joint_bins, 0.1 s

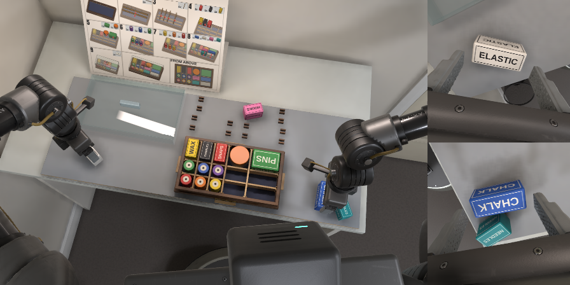R joints 85 36 -124 133 -63 -27 -70, 330 -252 72, 0 0 -100, 95 -31 0, 89. L joints 90 47 -121 91 -60 0 -97, 513 402 81, 0 0 -100, -78 -63 0, 89. Torso joints 814. Base. Camera 103 57 1113, 35 -2 -93, -8 -100 -1

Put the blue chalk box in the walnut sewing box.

126 128 128 126 129 127 126 206 128 128 128 128 128 128 128 205 128 128 128 128
